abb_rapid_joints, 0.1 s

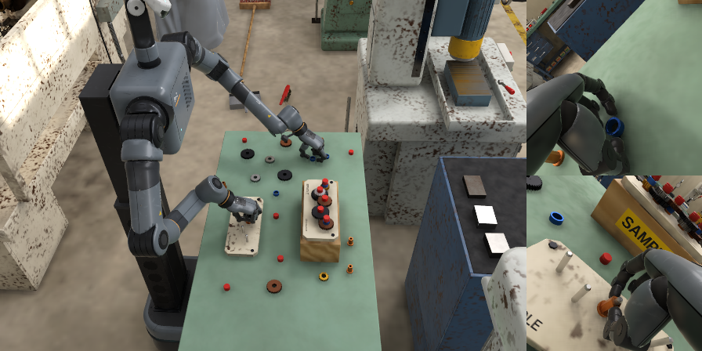R joints 3 47 -80 114 -34 -64 93, 310 -82 32, 7 -1 -100, 99 11 7, 2, tips 16 32 107, 25 56 109, 6 44 64, -13 42 57. L joints 11 49 -49 86 18 -28 42, 534 285 -1, 0 0 -100, -98 21 0, 18, tips 17 -23 107, 26 -70 109, 6 -44 75, -13 -40 66. Torso joints 858. Base. Camera 528 -1193 1358, -10 71 -70, 99 9 -5
T_ROB_R: MoveAbsJ [3.4,47.4,-80.5,114.1,-33.9,-64.0,92.9], vmax, fine, tool0;
T_ROB_R: g_MoveTo 2.1;
T_ROB_R: Set_thumb [16.5,31.6,107.2];
T_ROB_R: Set_index [24.8,56.3,109.0];
T_ROB_R: Set_middle [5.6,44.1,64.0];
T_ROB_R: Set_ring [-13.5,41.9,57.1];
T_ROB_L: MoveAbsJ [10.9,49.3,-49.0,86.0,18.4,-28.1,41.9], vmax, fine, tool0;
T_ROB_L: g_MoveTo 17.9;
T_ROB_L: Set_thumb [17.2,-22.6,107.4];
T_ROB_L: Set_index [26.1,-70.2,108.9];
T_ROB_L: Set_middle [5.6,-44.0,75.2];
T_ROB_L: Set_ring [-13.1,-40.1,66.5];
Set_torso [857.5];
Set_base [0.0,0.0,0.0];

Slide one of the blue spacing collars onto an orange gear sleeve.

T_ROB_R: MoveAbsJ [3.4,47.2,-80.5,114.0,-33.7,-64.1,92.8], vmax, fine, tool0;
T_ROB_R: g_MoveTo 0.0;
T_ROB_R: Set_thumb [17.0,32.6,106.7];
T_ROB_R: Set_index [24.8,55.3,108.0];
T_ROB_R: Set_middle [5.6,44.6,63.5];
T_ROB_R: Set_ring [-13.5,42.9,56.6];
T_ROB_L: MoveAbsJ [10.9,49.2,-49.1,85.8,18.5,-28.0,41.8], vmax, fine, tool0;
T_ROB_L: g_MoveTo 10.8;
T_ROB_L: Set_thumb [17.2,-27.6,107.4];
T_ROB_L: Set_index [25.1,-65.2,108.9];
T_ROB_L: Set_middle [5.6,-44.0,75.3];
T_ROB_L: Set_ring [-13.1,-40.2,67.0];
